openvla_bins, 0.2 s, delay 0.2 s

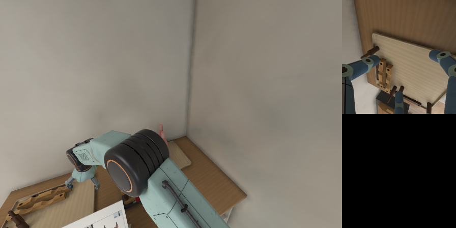R -424 331 621, -34 72 60, 9 66 -74, 102, tips 0 -47 146, 58 34 147, -53 31 147. Base. Camera 743, 0 -90 -44

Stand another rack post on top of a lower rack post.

128 129 128 128 128 128 183 128 128 128 128 128 128 128 128 128 128 128 128
